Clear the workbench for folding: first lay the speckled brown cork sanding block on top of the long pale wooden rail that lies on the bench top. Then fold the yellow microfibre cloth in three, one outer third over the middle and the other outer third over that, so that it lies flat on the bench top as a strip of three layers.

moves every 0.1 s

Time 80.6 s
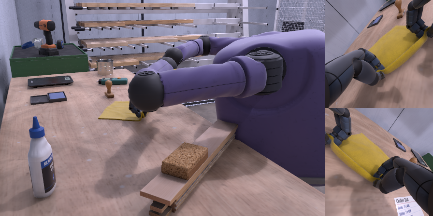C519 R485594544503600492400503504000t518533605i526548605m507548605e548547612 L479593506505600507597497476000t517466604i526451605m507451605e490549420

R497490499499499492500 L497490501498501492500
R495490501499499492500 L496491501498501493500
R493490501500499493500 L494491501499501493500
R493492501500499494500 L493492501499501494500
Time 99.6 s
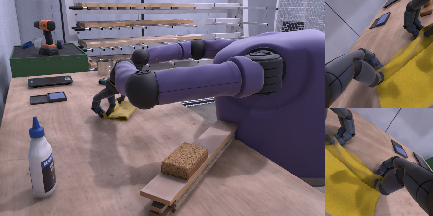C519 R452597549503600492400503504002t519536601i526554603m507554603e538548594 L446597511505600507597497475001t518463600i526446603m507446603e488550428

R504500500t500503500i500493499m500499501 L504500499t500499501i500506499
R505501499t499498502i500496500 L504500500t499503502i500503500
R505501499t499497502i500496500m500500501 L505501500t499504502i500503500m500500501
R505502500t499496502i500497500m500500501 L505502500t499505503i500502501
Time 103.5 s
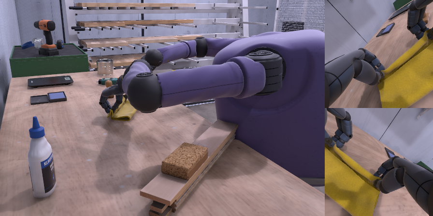C519 R458592548485598491401485505000t517535604i526549606m507549606e543548604 L451592510487598512596515477000t517464604i526451606m507451606e489551423

R503498500500500503500 Lm500508496
Lm500509496
Li500517491
hold
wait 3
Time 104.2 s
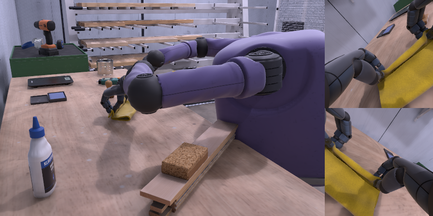C519 R458592548481598492402482505000t517535604i526549606m507549606e543548605 L452592510485598513596518477000t517464604i526451606m507451606e489551422

R503499500500500502500 L503498500501500502500
R505500500500501504500 L505498500501499505500
R507501501501501506500 L505499499501499506500
R507500501501501507500 L505500499502499506500
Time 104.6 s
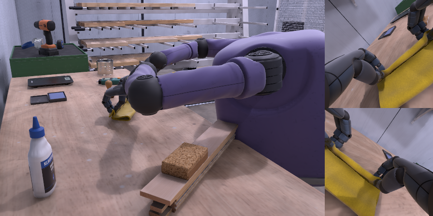C519 R460592548476597493403476506000t517535604i526549606m507549606e544549607 L453591510479597514595524478000t517464604i526451606m507451606e490552422

R507499500500501507500 L506500499502499507500
R507499499500500508500 L507500499502500508500e501503500
R507500500501500508500 L507499499502499508500
R507500500501501508500 L507499499502499508500
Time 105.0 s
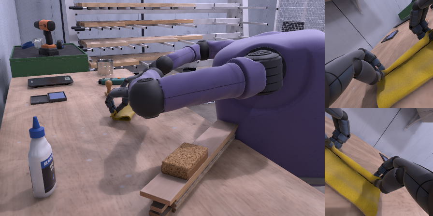C519 R462592548465593493406465507000t517535604i526549606m507549606e547552609 L455592510468593516592535480000t517464604i526451606m507451606e490554421

R507500500500501507500 L507500499502500507500
R506501499500501507500i500483491 L507501499502499507500
R506501499500500506500t503521490e501499502 L507501499502499506500
R506500499500500505500e499491501 L505500499501500505500
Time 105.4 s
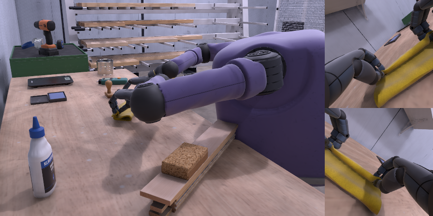C519 R464593547455589494411456508000t517535604i526549606m507549606e548555611 L458592510458589519588545482000t517464604i526451606m507451606e491557420

hold
R502499500 L502499500
hold
hold
R499496500500500495500t502519491i500485492m500492496 L499497500498500495500t502481491i500515492m500508496
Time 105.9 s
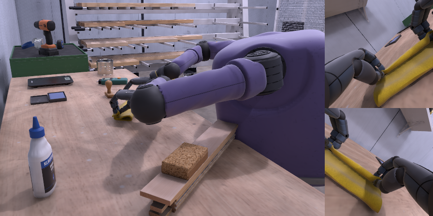C519 R465593547453588494412454508000t517535604i526549606m507549606e548553611 L458592509456588519587547482000t517464604i526451606m507451606e491557420

R498493501500499489500t501508497i500493496m500498498 L497494500497501489500t501493497i500507496m500502498
R498492501500499486500t500493501i500505500m500506500 L498493500497501486500t500508501i500495500m500494500
R500494500499499484500t499489502i500507501m500507501 L500494500496501485500t499511501i500494500e497486503
R502495500499498484500t499478501i500516500m500516500 L502495501496502485500t499522501i500483500m500485500
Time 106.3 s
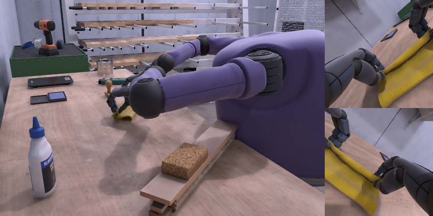C519 R464591547472596493404473507007t517531605i526553606m507553606e546545609 L458591509475596515594528479006t517469604i526447606m507447606e490552421

R502495500499498485500t500488501i500507500m500507500 L502495500496502485500t499511501i500493500m500493500
R502495501499499485500t500484500i500514500m500514500 L502496500496501485500t500516500i500486500m500486500
R503496500499499486500t500496500i500503500m500503500 L503496500496501487500t500504500i500496500m500496500
R503497500500499488500t500487500i500514500m500514500 L503497500497501488500t500515500i500485500m500485500
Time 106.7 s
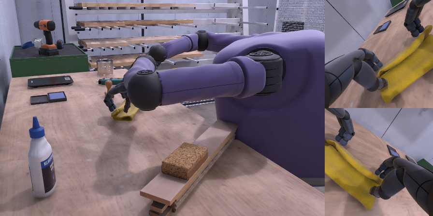C519 R465590548495599492400495505038t517513606i526567607m507567607e544540606 L459590509497600509597505476036t516486605i526434606m507434606e489549422

R502498500500499489500t500497500i500503500m500503500 L502498500497501489500t500504500i500496500m500496500
R501499499499499492500t500486500i500514500m500514500 L501499500498501492500t500514500i500486500m500486500
R501500500499499495500t500489500i500511500m500511500 L501499500499500495500t501511500i500489500m500489500
R502500500500500497500
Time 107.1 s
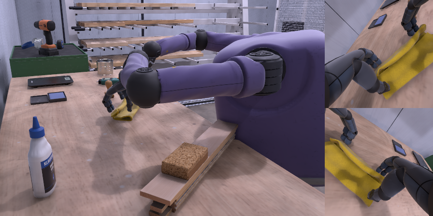C519 R466590547507599491400507503056t516505606i526576607m507576607e542539603 L459590509509599507597492475056t516495606i526424607m507424607e489548424

L502499500
Li500499500m500499500
L501499500
R501499500
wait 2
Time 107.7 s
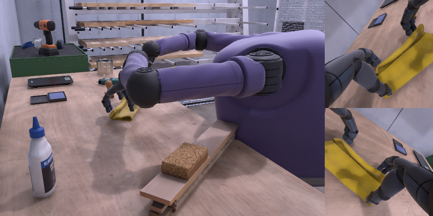C519 R466590547509599491400509503070t516498606i526583607m507583607e542539602 L459590509510599506597491475070t517503605i526417606m507417606e489548424

hold
R501503500501500504500 L501502501499500503500
R501507500502500507500 L500505502499500507500
R502508500501501507500 L500506501500500507500
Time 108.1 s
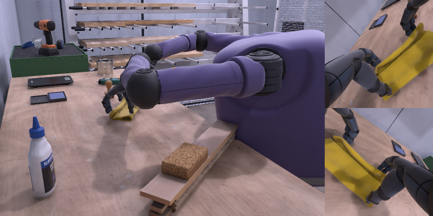C519 R465592547502600493400502504070t516498606i526583607m507583607e542540603 L459592509504600506597497475070t517503605i526417606m507417606e489549424

R502506499500501506500 L501506499502500506500t500498500i500501500m500501500e501502498
R503504499500500506500t500505501i500496500m500498500 L503505499502500506500t500494501i500504500m500502500
R504502499501500506500t501512501i500492500m500496500 L503502500502500506500t500496500m500504500
R504501500501500504500t501521500i500485499m500492500 L505501500501500504500t500490501i500507500m500504500
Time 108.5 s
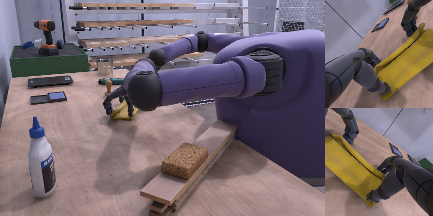C519 R466594547493600494400494504060t517504607i526579607m507579607e543542605 L459594509496600508597506475062t518498606i526420606m507420606e489550423

R504500500500500503500t501527498i500480498m500490500 L505500500500500503500t500480499i500514499m500508500
R505499500500501503500t501525496i500480497m500490499 L505498500501499503500t501471496i500521497m500511499
R505499499500500503500t501518495i500482496m500489498 L505498500501499503500t501474495i500520497m500511499
R504499500500500504500t500508497i500487497m500492499e502499503 L505498499501500504500t501481495i500518496m500511499
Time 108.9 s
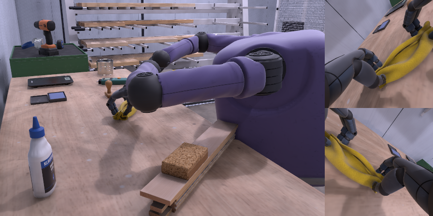C519 R467594547489599494401489505017t518530603i526562605m507562605e544542607 L461594509491599509597511476019t518471603i526436605m507436605e489550422

R505499501500500504500t500501499i500491499 L505498498501500504500t500492498i500512498
R505498500500500503500t499495501i500498500m500501501 L505499499t499503501i500505500m500500501
R505498499t499490502i500503501m500505501 L504499499500500502500t499513503i500497501m500495501
R504499499500501501500t499486502i500507501m500507501 L504500500t498518504i500492502m500492502
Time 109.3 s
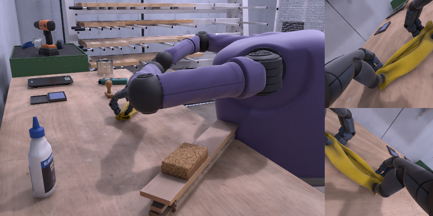C519 R469594547485599494401485505024t518523604i526562605m507562605e545542608 L462594509487599510596515476019t518474604i526439605m507439605e490551421

R504498500t499487501i500507501m500507501 L504500500500500501500t499517502
R503499500500500501500t499489501 L504499500t499510501
R502499500t499492501 Lt500507500
Rt499494500 Lt500505500
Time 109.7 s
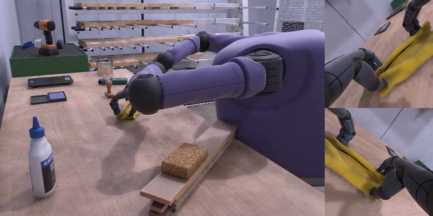C519 R469594546484598494401484505040t517512606i526568606m507568606e545542608 L463594509487599510596515476036t517485605i526433607m507433607e490551421

hold
hold
R499498501500499495500t500497500i500501500m500501500 L499498501499500496500t500505501i500498500m500498500
R498495502500499490500t500495500i500503500m500503500 L497496501498500491500t500507501i500496500m500496500
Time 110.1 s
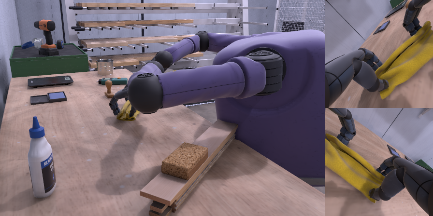C519 R469594547490599494401490505044t516509605i526568606m507568606e545541608 L463594509491599509597510476041t517489606i526432607m507432607e490551422

R497492501500499489500 L496493501498501489500t500507500
R497491500500499489500i500504500m500504500 L496490501497501489500t500507500i500495500m500495500
R497490501499499489500t501500500 L497489501497501489500t500501500
R498490501499499489500t500502500 L498490501497501490500t500499500
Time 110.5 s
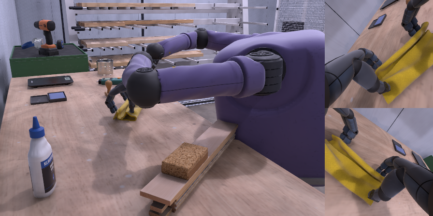C519 R468590547507599493400508503051t517506605i526572606m507572606e543538604 L461591509509599505597493475052t517495606i526427607m507427607e489548424

R500494501500500493500 L500493500498500494500t500499500i500501500m500501500
R501497500500500498500 Lt500495500i500505500m500503500
Lt500491500i500508499m500505500
L501499500t500499500i500499500m500499500
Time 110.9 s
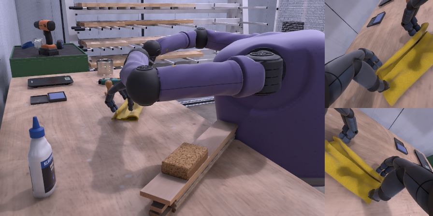C519 R468590547511599493401512503050t516507605i526572606m507572606e542537602 L461589509512599504596489475042t517489606i526432607m507432607e488547425

hold
hold
Li500498500m500498500
R501499500t500501500i500499500m500499500 L501499501t500496500i500504500m500504500
R497500499t501505500i500497500 L499500503
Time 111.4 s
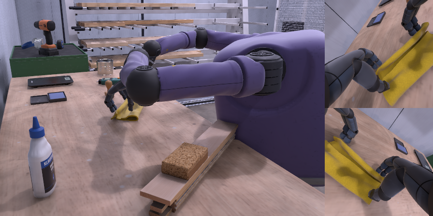C519 R468590547511599493401512503050t516507605i526572606m507572606e542537602 L461590509512599504596489475048t517492606i526428607m507428607e488547425

R494501499500500501500t500506500i500495500m500495500 L497502504500501500500t500489500i500510500m500510500
R494503499 L496503503500501499500t500497500i500503500m500501500
R495505500t500511500i500489500m500489500 L496503501500500500500t500495499i500504499m500502499
R496505501500501505500t500502500i500499500m500499500 L498503500502500505500t500496500i500505500m500505500
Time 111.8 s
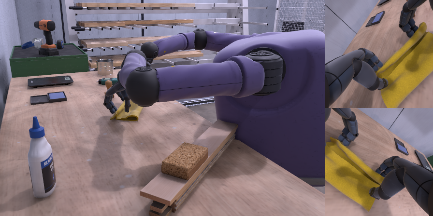C519 R464592547511599493401511503037t517514606i526567606m507567606e541539600 L459591510513599504596488475035t517485606i526434607m507434607e488548426

R497503501500501510500t500505500i500498500m500499500 L500504500503499510500t500489500i500511500m500511500e501502496
R500502501501501511500t500507500i500496500m500496500 L501503500503499511500t500498500i500502500m500501500
R502501500501501510500t500510500i500489500m500489500 L502502501502499510500t500495499i500503499m500502499
R502500500500500506500t500511500i500488500m500488500 L501501500t500496500i500505500m500505500
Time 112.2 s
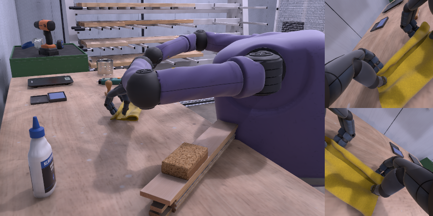C519 R463593547496600494400496505023t517522606i526561606m507561606e542540603 L458593510498600507597504476023t517479606i526440606m507440606e489549424

R501499501t500501500i500499500m500501500 L499500500501500502500t500496500i500505500m500505500
Rt500505499i500498499m500499500 Lt500497500i500504500m500504500
Rt500506498i500497498m500499499 L501499499500500500500t500496500i500504500m500504500
Ri500494499 L502498500t500499500i500501500m500501500
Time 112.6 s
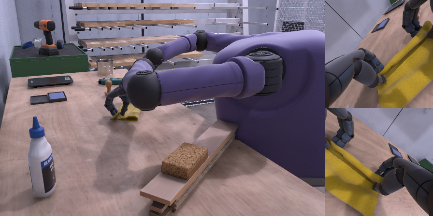C519 R463593547494600493400494504012t517528605i526556606m507556606e542540603 L457594510496600508597506476013t517475606i526446606m507446606e489550424

Ri500496499m500498500 Lt500495499i500504499m500502500
Lt500494498i500504498m500502499
hold
Li500503499
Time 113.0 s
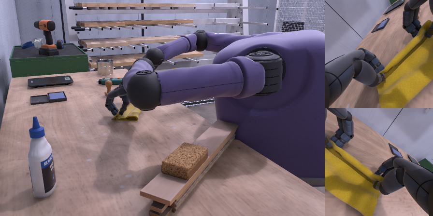C519 R463593547494600493400494504006t517532604i526553605m507553605e542540603 L458594510496600508597506476004t517469604i526449605m507449605e489550424

hold
Ri500498500
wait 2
R500497500500500502500t500502500m500499500 L500497500500500502500
R499495500500500504500 L499495500501500504500
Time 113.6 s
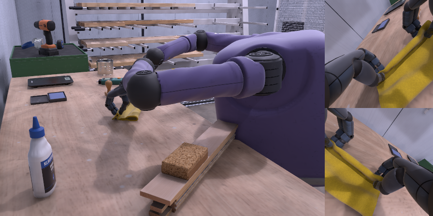C519 R463593547493600493400493504005t517532604i526553606m507553606e542540603 L457593510495600508597507476003t517468604i526449605m507449605e489549424

R498494501500501506500i500498499 L498494501502499505500
R497495501500501507500i500498499 L498495502502499506500
R497497501500501507500t500502500i500497499 L497496501502500507500
R496498501501501507500 L496497501502500508500
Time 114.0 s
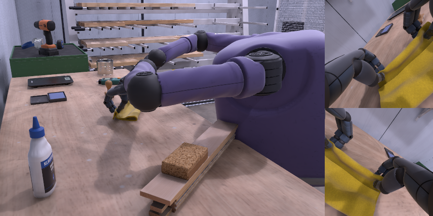C519 R460591547482598494402482506004t517533604i526552606m507552606e543541604 L455592510485598511596517477003t517468604i526449605m507449605e489550423

R495499501501500508500 L495497501502499508500
R495500500500500508500m500499500 L495499501502499507500
R496501501500501507500t500502499 L495500501502499507500
R496501501500501507500 L495501500502500507500
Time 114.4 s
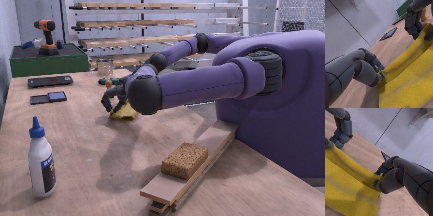C519 R457592547471596494404472506003t517533604i526552606m507552606e543543605 L452592511474596514593529479003t517468604i526449605m507449605e489552423

R496502501500500506500i500497499 L497502500501500506500
R497502500500500505500 L498502500501500505500
hold
hold
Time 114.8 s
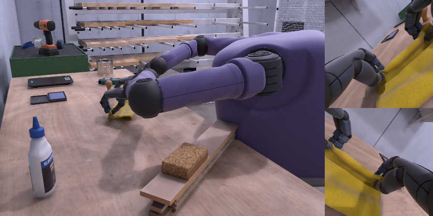C519 R456593547466594494406466507003t517533604i526552606m507552606e543546605 L451593511469594515592534479003t517468604i526449605m507449605e490554422

hold
R503499501501500498500 L502500500499500498500
R504500501500499495500 L503501500498500495500
R504500501500499493500 L504500500498500494500
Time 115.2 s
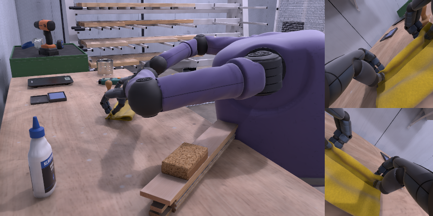C519 R457593548471595494404471506003t517533604i526551606m507551606e543545605 L451593511473595513593529478003t517468604i526449605m507449605e490553423

R505501501500500493500 L504500500498500493500e499494504
R504501500500500492500 L503501500498500492500
R503501500500499491500 L503500501498500491500
R502501500499499491500 L501500500498501491500
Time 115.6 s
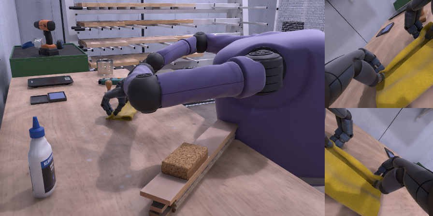C519 R458595548483598494401483505003t517532604i526551606m507551606e542542603 L453594511486598511596516477003t517468604i526450605m507450605e489551424

R502500500499499491500 L501499500498501492500
R501500500500500491500 L500499500497500492500
R501500500500500492500 L500499500497500492500
R501499500500499494500 L500500501498501493500
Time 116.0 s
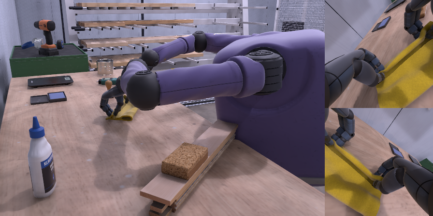C519 R458595548496600494400496504003t517532604i526551606m507551606e541541600 L453595511498600507597503476003t517468604i526450605m507450605e489550425

R501499500500499495500 L501499501499501495500
R501499500499500497500
hold
R501499500500500500500 L501499500500500500500
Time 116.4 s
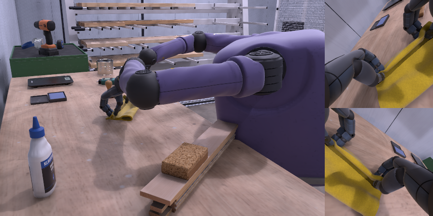C519 R458595548500600493400500504003t517532604i526551606m507551606e540541599 L453595511501600507597500476003t517468604i526450605m507450605e488550426

hold
R502499500
R502500500 L501501501
L501503501
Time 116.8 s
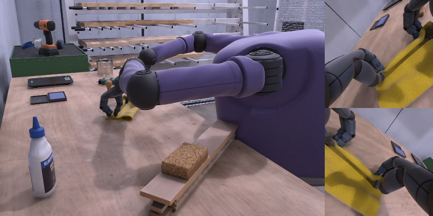C519 R458596547500600493400500504003t517532604i526551606m507551606e540541598 L452595511502600507597500476003t517468604i526450605m507450605e488550426

R501501500 L502503500
R501501500
R501501500 L501501500
R500501501i500498500 L500501500t500499500
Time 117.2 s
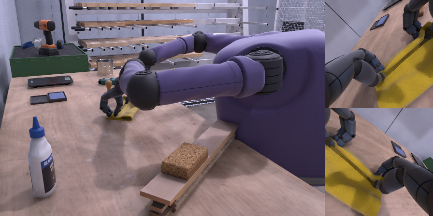C519 R458596547500600493400500504003t517532604i526551606m507551606e540541598 L452596511501600507597500476003t517469604i526450605m507450605e488550426

R499499501t501500500i500499500m500501500 L499500500t500501501i500500501
R498498501t500494501i500504501m500505501 L498499500t500506501i500495501m500494501
R498497501t500491501i500507501m500507501 L497499501t500508501i500492501m500492501
R498498501t500490501 L497500501t500509501i500492501m500491501
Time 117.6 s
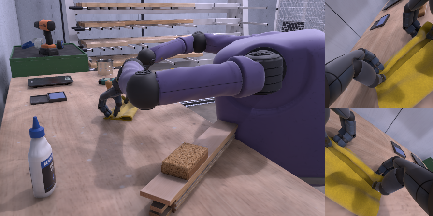C519 R457596548500600493400500504014t517527605i526556607m507556607e540541597 L451596511502600507597500476013t517474605i526445606m507445606e488550427

R498498501t500488501i500506500m500506500 L498500500t500510501i500493501m500490501
R498498501t500490500i500504500m500504500 L498501500t499510501i500493501m500490501
R498499500t499488500i500506500m500506500 L498501500t499511500i500492501m500489501
R498499500t499491500 L498500501t499510499i500493500m500490500
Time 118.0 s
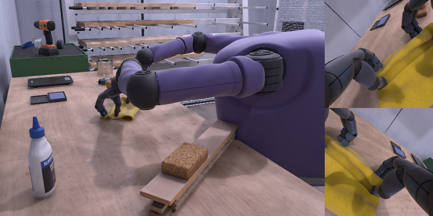C519 R455596548500600493400500504032t517515605i526562607m507562607e539542596 L450596511501600507597500476032t517484606i526436606m507436606e488550427

R498499501t499490499i500506500m500506500 L498501501t500511499i500492500m500489500
R498499501t500491499i500505500m500505500 L498501501t500510499i500492500m500489499
R498499500t500492499i500506500m500506500 L498500500t500509500i500492500m500489500
R498498501t500491499i500507500m500507500 L497500500t500510499i500491500m500488499
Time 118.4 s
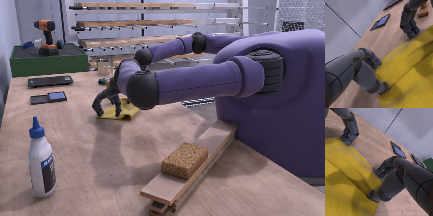C519 R454596548500600493400500504048t517505605i526569607m507569607e539542595 L448596512501600507597500476052t517494605i526427606m507427606e488550428

R498498501t500499501 L497501501i500493500m500490499
R498499501t500503501 L498500501t500505500
Rt500502501i500499500m500499500 Lt500497501i500502500m500500501
Rt500504501i500495500m500497500 Lt500491502i500508501m500505501
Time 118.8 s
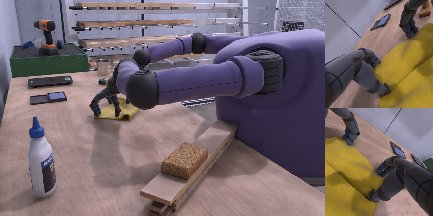C519 R453596548500600493400500504052t517505606i526572607m507572607e538542594 L447596512501600507597500476060t517498605i526422606m507422606e488550428

Rt500505500i500494499m500496499 L501500500t500490501m500506501
Rt500506500i500494499m500497499
Rt500504500m500498500 Li500504500m500502500
Rm500498500 Lt500495500i500505500m500502500
Lt500497500i500504500m500502500
